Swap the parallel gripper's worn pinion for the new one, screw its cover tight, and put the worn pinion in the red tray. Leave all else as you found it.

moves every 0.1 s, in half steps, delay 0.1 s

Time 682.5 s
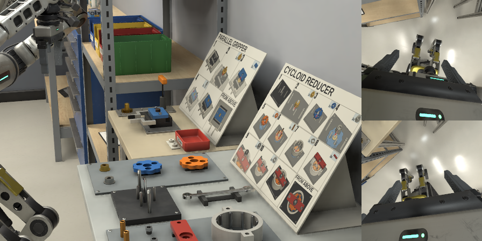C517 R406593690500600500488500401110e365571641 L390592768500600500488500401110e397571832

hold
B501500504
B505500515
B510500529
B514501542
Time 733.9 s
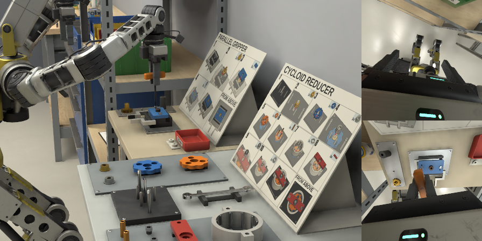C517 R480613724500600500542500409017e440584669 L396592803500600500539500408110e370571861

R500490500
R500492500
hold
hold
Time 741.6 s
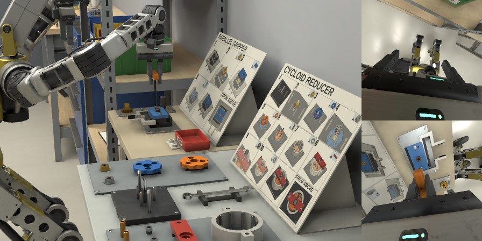C517 R480613724500600500407500464017e440582670 L396592803500600500539500408110e370571861

R498504501502398499500
R500504503500398500500e499498498
R500504500500400500500
R500504500501402502500e499502498
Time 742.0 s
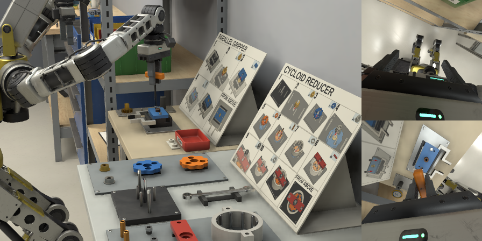C517 R480613724500600500450500413017e440583670 L396592802500600500539500408110e370571861

R500504500501412502500
R498504501500424500500
R500504500500438500500
R502504499501452502500
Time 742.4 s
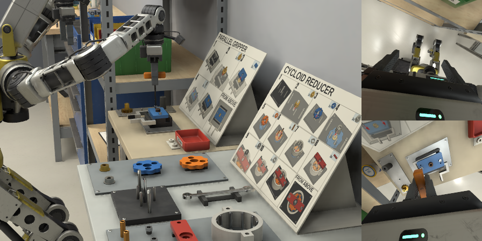C517 R480613724501600500521500402017e440584670 L396592803500600500539500408110e370571861

R502504499501466502500
R500504500500480500500
hold
hold
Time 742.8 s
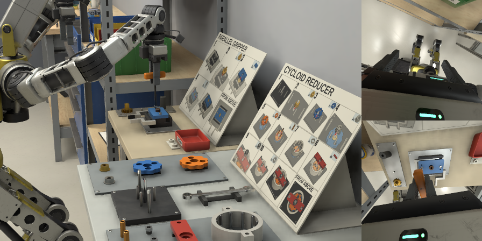C517 R480613724500600500542500409017e441585670 L396592803500600500539500408110e370571861

R501502502498500501500
R501500502
R500496500
R500492500
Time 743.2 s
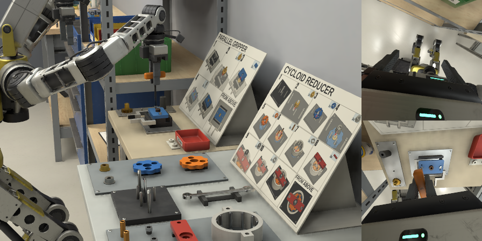C517 R480613724500600499542500409017e441585670 L396592803500600500539500408110e370571861

R498492501
R500494500500502500500
R500494497500508500500e493488497
R501494494500516500500e489484495
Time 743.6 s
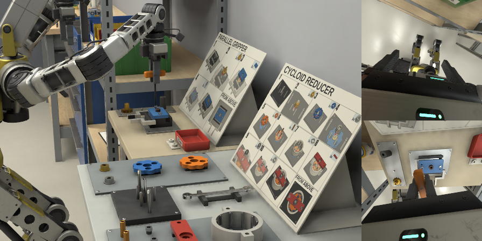C517 R480611724500600500541500409017e440583670 L396592803500600500539500408110e370571861

R502494486502526499500
R505496479502534499500e489494488
R506498474500536500500e489494488
R506500471500536500500e488492486
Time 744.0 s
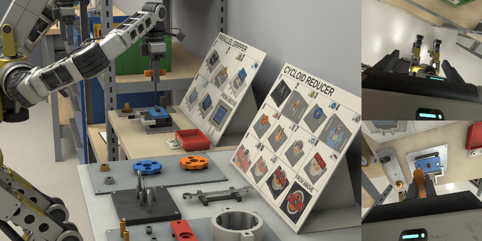C517 R481610721500600500521500402017e438581668 L396592802500600500539500408110e370571861

R508502467500538500500e484492484
R509502464500538500500e487496485
R508504467500536500500
R508504470500536500500
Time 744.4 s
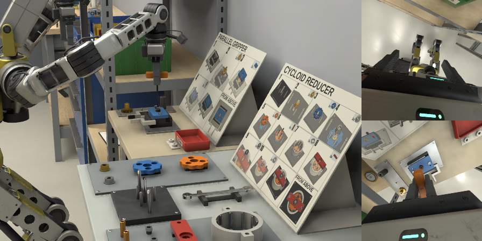C517 R483611713500600500492500400017e435581664 L396592803500600500539500408110e370571861

R506504474500536500500
R505506479500536500500
R504506488498538501500
R503506493498538501500
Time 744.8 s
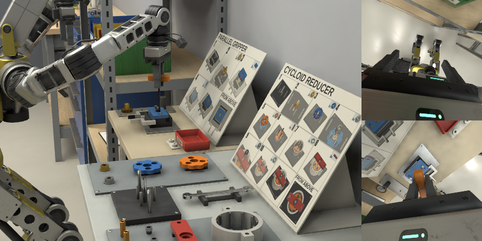C517 R484612708500600500464500407017e434582662 L396592802500600500539500408110e370571861

R500504497499546498500
R502500499500560500500e494492499
R501498502500576500500
R501498504500588500500
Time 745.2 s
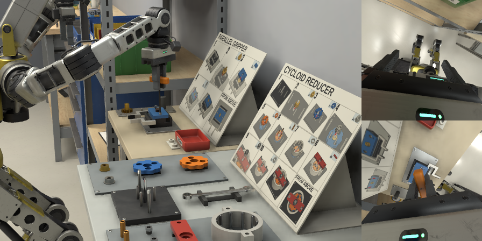C517 R485613707500600500430500429017e434581662 L396592802500600500539500408110e370571861

R501500502500594500500
R502500499500596500500e493490500
R502498499500596500500
R500498500502596499500
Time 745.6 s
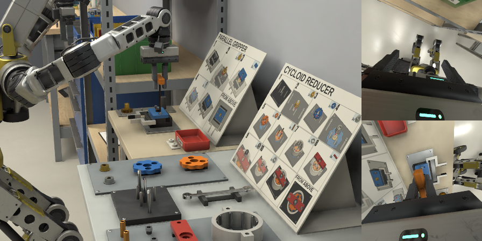C517 R485613708500600500400500493017e433579663 L396592803500600500539500408110e370571861

R498500501499596498500
R499500498500596500500
R500498500500596500500
R500500497500598500500
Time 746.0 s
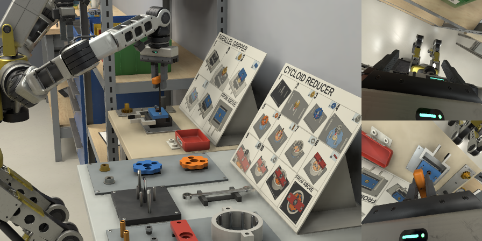C517 R485612708500600500421500562017e433579663 L396592803500600500539500408110e370571861

R500500497500598500500
R500500500500596500500e494488502
R500498500500596500500
R499498498500596500500
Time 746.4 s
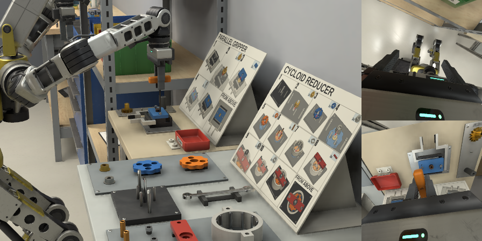C517 R485612707500600500484500599017e431577663 L396592802500600500539500408110e370571861

R499500498500596500500e492488503
R497500500500596500500
R498500501500596500500e502502499
R500502500500594500500
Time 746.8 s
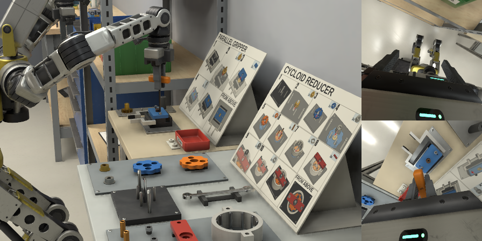C517 R484612707500600500555500584017e430576663 L396592803500600500539500408110e370571861

R500502500500584500500
R498500501500570500500
R499500498500554500500
R499500498500538500500
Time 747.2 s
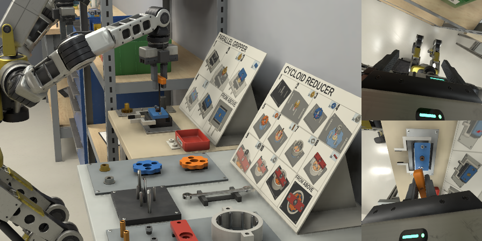C517 R484612707500600500592500538017e430575663 L396592803500600500539500408110e370571861

R500500500500520500500
hold
hold
hold
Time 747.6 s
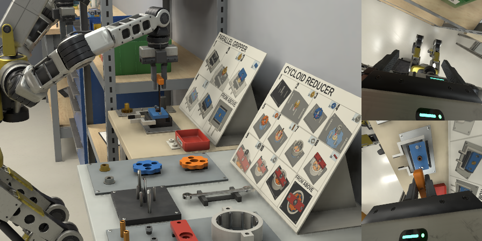C517 R484613707500600500597500526017e430575663 L396592803500600500539500408110e370571861

R501500502
R503500500
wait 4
R501502502500502500500
hold
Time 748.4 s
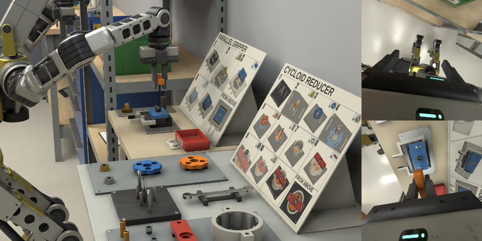C517 R485613707500600500597500526017e430575663 L396592803500600500539500408110e370571861

R500504500
hold
R500504500
R500506500
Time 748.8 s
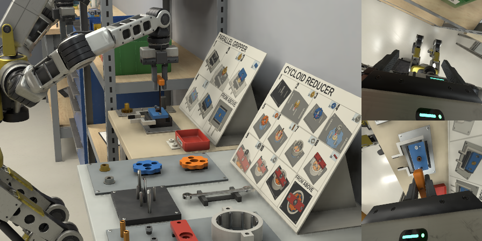C517 R485613707500600500597500525017e430575663 L396592803500600500539500408110e370571861

hold
R502504499
hold
hold
R502504499500494500500
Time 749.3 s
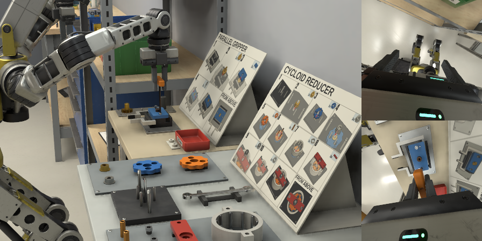C517 R485614707500600500597500525017e430575663 L396592803500600500539500408110e370571861

R502504499500486500500
R502504499500480500500
R502502499500474500500
R503502500500468500500
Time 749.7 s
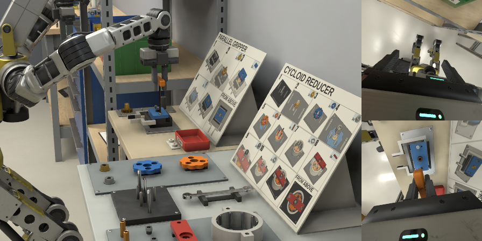C517 R485614707500600500593500536017e431576663 L396592803500600500539500408110e370571861

R503502500500460500500
R501502502499452498500
R500502500500442497500
R502502499502430499500
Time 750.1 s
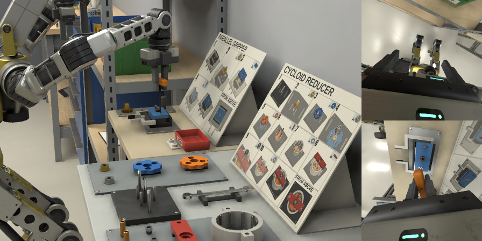C517 R485614707500600499576501565017e432577662 L396592803500600500539500408110e370571861

R503504500500420500500
R503504500500410500500
R503504500500400500500e502506499
R503504500502396499500
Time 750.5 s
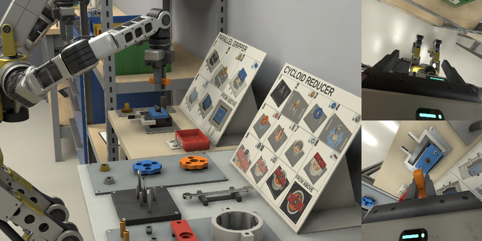C517 R485614707500600500522500598017e433579663 L396592803500600500539500408110e370571861

R504504499502396499500
R504504502500396500500
R501504502499394498500
R503504500502394499500e500506497
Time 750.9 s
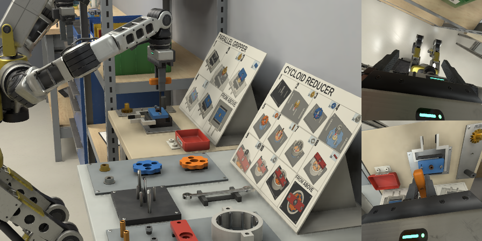C517 R485614708499600499446500584017e434581663 L396592803500600500539500408110e370571861

R500504500502396499500
R500504500502394499500
R501504502500394500500
R500504500500396500500e502504499
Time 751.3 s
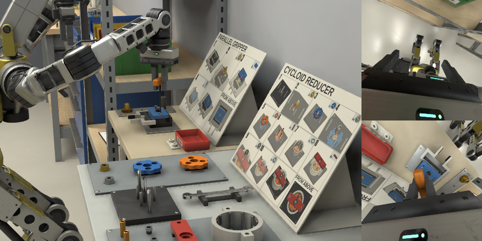C517 R485614708500600500402500519017e435583662 L396592803500600500539500408110e370571861

R501504502500394500500
R501502502500394500500
R502502499502396499500
R500502500502396499500e499506496
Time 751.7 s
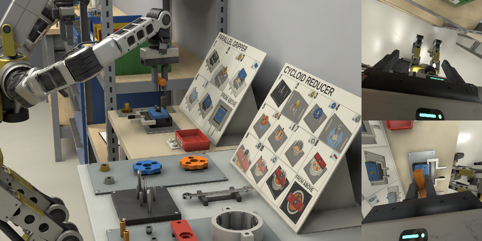C517 R485614708499600499413499451017e435584663 L396592802500600500539500408110e370571861

R502504499502394499500
R503504500500396500500
R503504500500400500500
R500504500500410497500e499504496
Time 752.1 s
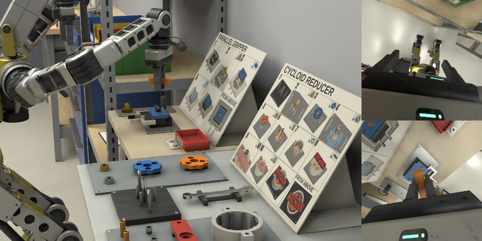C517 R485614708499600500483500401017e436586662 L396592803500600500539500408110e370571861

R502504499502424499500
R502504499502440499500
R503504500500456500500
R503504500500476500500
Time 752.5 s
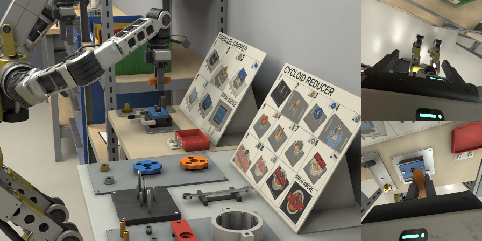C517 R484614708500600500536500407017e436586662 L396592803500600500539500408110e370571861

hold
R500504500500498497500
hold
hold
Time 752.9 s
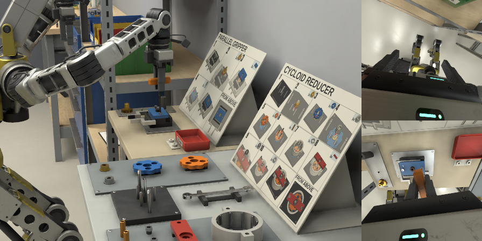C517 R484614708500600500543500410017e436587662 L396592803500600500539500408110e370571861

R501502502
R501498502
R501494502
R500490500
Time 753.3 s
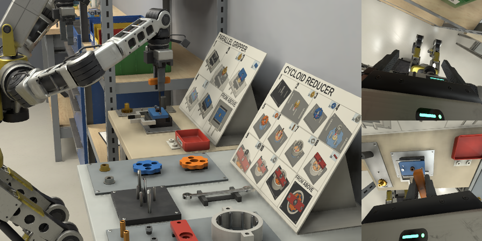C517 R484614708500600500542500409017e436587662 L396592803500600500539500408110e370571861

R500490500
R501494502500502500500
R501498502500508500500
R500500500500518500500
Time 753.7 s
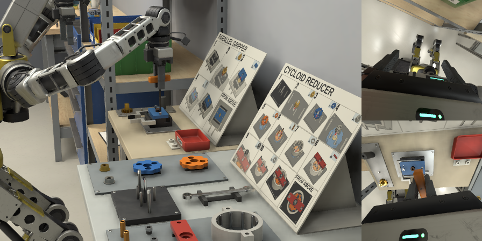C517 R485612708500600500540500408017e436586662 L396592803500600500539500408110e370571861

R499500498500540500500
R500500500500564500500e496492501
R501500502500586500500
R501500502500598500500
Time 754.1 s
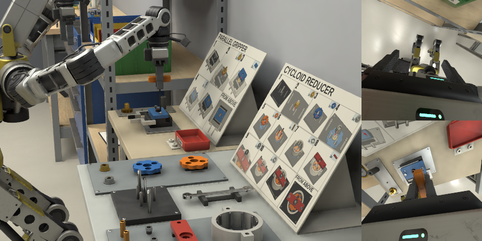C517 R485612708500600500504500400017e436585662 L396592803500600500539500408110e370571861

R500502500500604500500
R501502502500606500500e494490499
R501500502500606500500
R500500500502606499500
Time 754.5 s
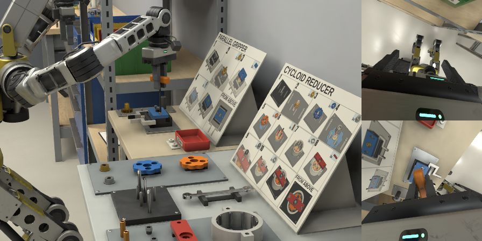C517 R485612708500600500431500427017e436584663 L396592802500600500539500408110e370571861

R500500497502606499500
R502500499500606500500e496490501
R500500500500606500500
R502500499500604500500
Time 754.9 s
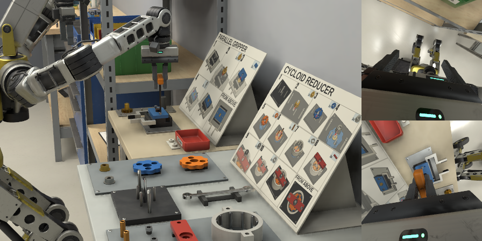C517 R485612708500600500400500510017e435582662 L396592803500600500539500408110e370571861

R502500499500606500500
R502498499500606500500e494488502
R500498500500606500500
R500500500500606500500
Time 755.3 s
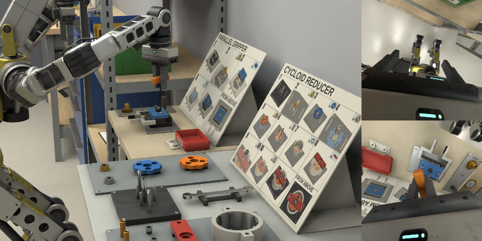C517 R485612708500600500439500579017e434580663 L396592803500600500539500408110e370571861

R502500499500606500500
R500500500500606500500e493488500
R499500498500606500500
R499500498500606500500
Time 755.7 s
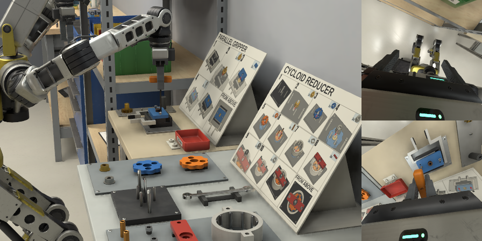C517 R485612707500600500515500599017e433578663 L396592803500600500539500408110e370571861

R499500498500606500500
R497500500500604500500e492486503
R497498500500604500500
R499498498500604500500
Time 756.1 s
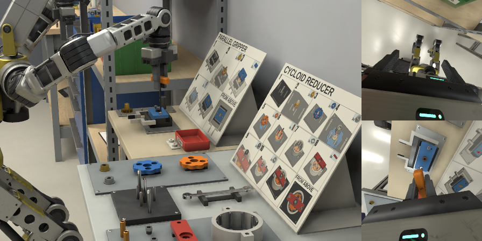C517 R485612707500600500582500558017e431576663 L396592803500600500539500408110e370571861

R500500500500596500500
R498500501500582500500
R498498501500564500500e503504500
R500500500500546500500
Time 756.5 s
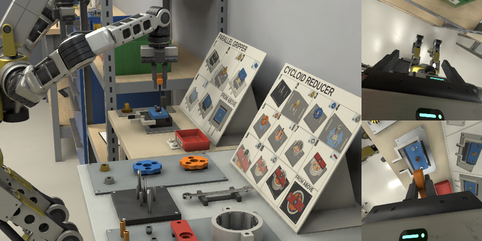C517 R485612707500600500600500498017e431576663 L396592803500600500539500408110e370571861

R502502499500526500500
R500500500
hold
hold
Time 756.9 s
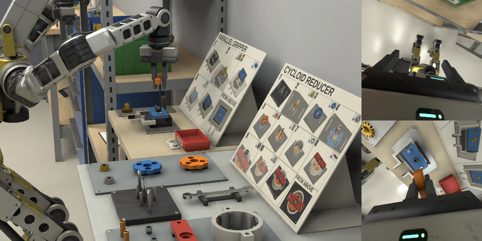C517 R485612707500600500599500487017e431576663 L396592803500600500539500408110e370571861

hold
R498500501
hold
R500502500
R500504500
R499506498
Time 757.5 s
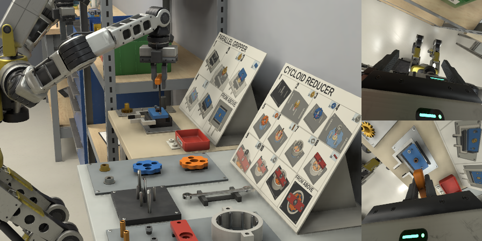C517 R485613707500600500599500487017e431576663 L396592803500600500539500408110e370571861

R499506498
R500504500
hold
R500502500
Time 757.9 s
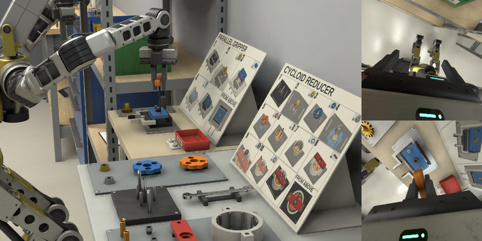C517 R484614707500600500599500487017e431576662 L396592803500600500539500408110e370571861

hold
hold
R500502500500494500500
R500500500500486500500
R500502500500474500500
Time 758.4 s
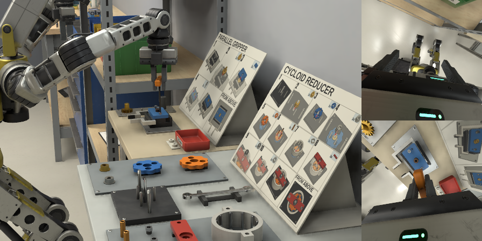C517 R484614707500600500600500492017e431577662 L396592803500600500539500408110e370571861

R500502500500460500500
R500502500500444500500
R502502499501430502500
R504502499501416502500e506504501
